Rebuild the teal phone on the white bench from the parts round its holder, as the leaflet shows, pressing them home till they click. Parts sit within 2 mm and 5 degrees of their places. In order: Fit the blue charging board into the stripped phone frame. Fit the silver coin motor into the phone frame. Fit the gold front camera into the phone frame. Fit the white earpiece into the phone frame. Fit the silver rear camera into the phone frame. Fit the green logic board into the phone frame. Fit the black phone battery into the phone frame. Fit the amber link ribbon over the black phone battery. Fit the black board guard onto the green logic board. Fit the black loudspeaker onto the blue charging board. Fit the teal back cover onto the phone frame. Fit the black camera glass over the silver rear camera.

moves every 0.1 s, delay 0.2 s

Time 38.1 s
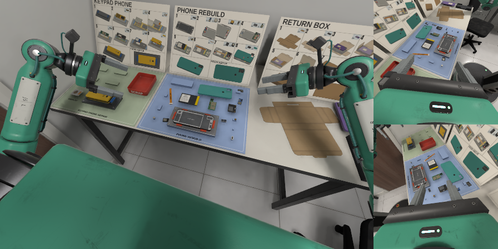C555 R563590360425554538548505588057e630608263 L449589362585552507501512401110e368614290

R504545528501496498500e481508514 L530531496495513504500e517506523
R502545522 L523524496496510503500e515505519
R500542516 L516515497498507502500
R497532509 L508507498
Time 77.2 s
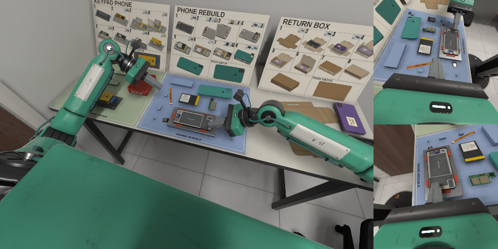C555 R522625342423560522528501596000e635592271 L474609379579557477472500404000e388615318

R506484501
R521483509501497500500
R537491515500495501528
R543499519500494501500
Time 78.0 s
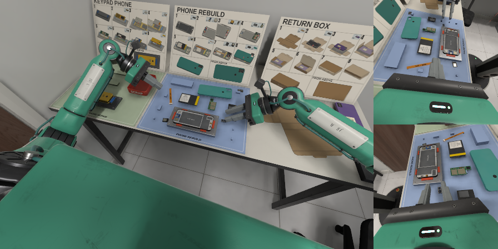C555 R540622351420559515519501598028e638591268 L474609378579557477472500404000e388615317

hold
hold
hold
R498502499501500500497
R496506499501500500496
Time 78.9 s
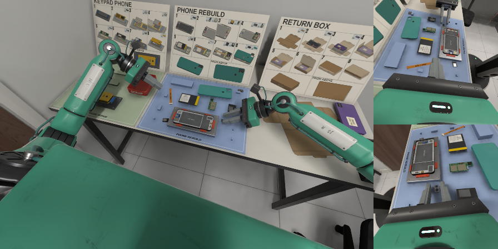C555 R538628352420559515519500598021e636594268 L474609378579557477472500404000e388615317

hold
R500499499500500500497
R501499499
R501499499500500500497
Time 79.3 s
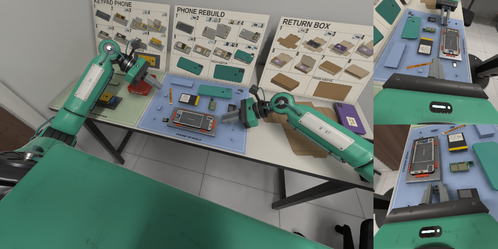C555 R537629352420559515519501598015e635595269 L474609378579557477472500404000e388615317

hold
R500499499500500500497
hold
hold
R500499499501500500496
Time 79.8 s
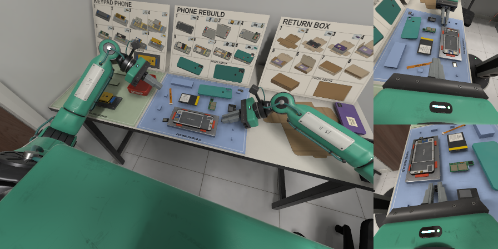C555 R537629352420559515519501598011e635595269 L474609378579557477472500404000e388615317

R500499499501500500509
hold
hold
hold
hold
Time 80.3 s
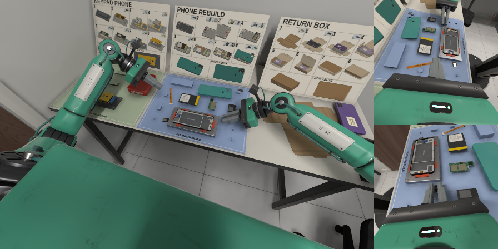C555 R537629352420559515519500598011e635595268 L474609378579557477472500404000e388615317

R501492499
R500484499
R494476498500501500500
R486472498500503500500
R475480498500506500500
R468492498500507501500
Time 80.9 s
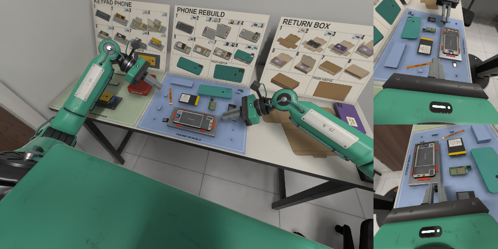C555 R536623352421559515519500598011e636592269 L474609378579557477472500404000e388615317

R474503499500505501500
R486508501e493502508
R495507500
R499502499
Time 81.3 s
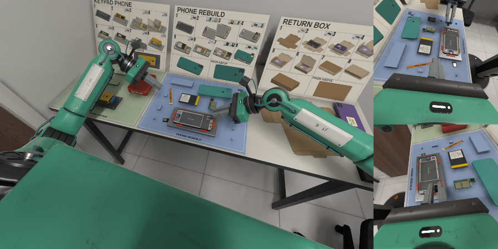C555 R525619352422559522527501596011e633590274 L474609378579557477472500404000e388615317

hold
hold
hold
R499502500
R498505500
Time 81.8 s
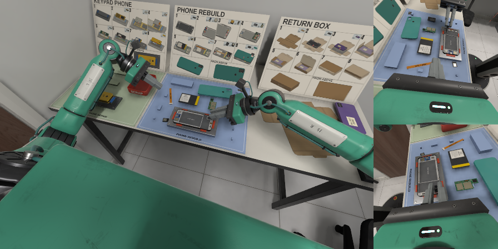C555 R524621352422558522528501596011e633591275 L474608378579557477472500404000e388615318

R497506500
R498506499
R499503499
R500500499500500500515
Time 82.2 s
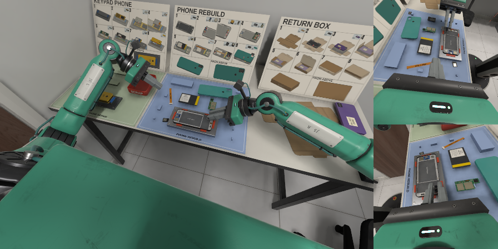C555 R523623353422558522528501596011e632592275 L474608378579557477472500404000e388615317

R500499499500500500503
R500499499500500500497
hold
R501499499501500500497
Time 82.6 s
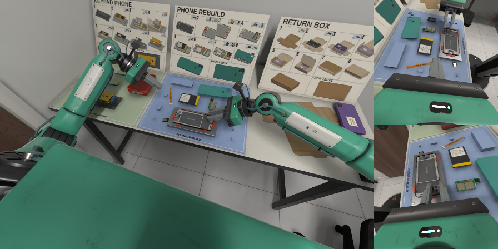C555 R522624353422559522528501596015e631592275 L474608378579557477472500404000e388615317

hold
R500499498500500500500
hold
R500499499
hold
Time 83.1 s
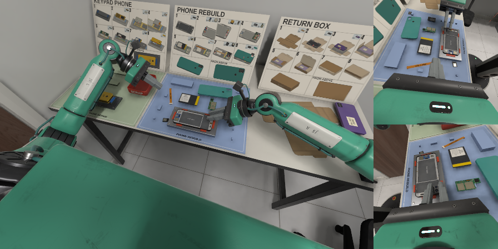C555 R522624353422558522528500596016e631592275 L474608378579557477472500404000e388615317

R501499499500500500503
hold
R500499499500500500497
hold
R500498499
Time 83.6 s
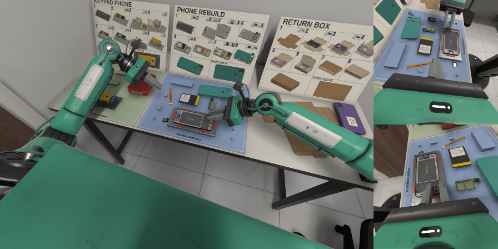C555 R522624353422559522528501596018e631592275 L474608378579557477472500404000e388615317

R501495499
R501495499
hold
R500498499500500500503
